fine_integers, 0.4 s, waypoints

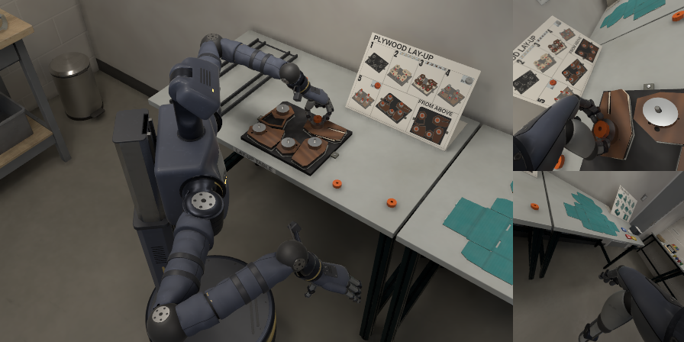R 381 -419 155, 0 0 -100, 100 0 0, 96, tips 15 -12 123, 21 106 124, 4 106 125, -13 107 122, -28 104 102. L 478 363 66, 0 0 -100, -100 5 1, 38, tips 15 -21 125, 24 -73 125, 7 -73 125, -10 -40 66, -22 -40 59. Base. Camera 182 -1124 1351, 3 69 -72, 100 -8 -4
38139,-41906,15523,-22213,-22214,13,9600,1494,-1207,12305,2110,10567,12423,396,10634,12532,-1254,10671,12162,-2815,10437,10222,47796,36296,6583,21690,-22702,-83,3751,1487,-2072,12459,2353,-7342,12496,668,-7304,12508,-988,-4005,6571,-2183,-3952,5908,0,0,0

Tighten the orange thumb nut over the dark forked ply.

38153,-41913,15512,-22212,-22212,12,9600,1492,-1200,12307,2113,10562,12425,393,10631,12533,-1256,10666,12164,-2816,10434,10224,47802,36292,6573,28668,-12629,-106,3778,1476,-2086,12459,2352,-7348,12494,670,-7310,12504,-991,-3996,6567,-2166,-3953,5912,34,-2,2
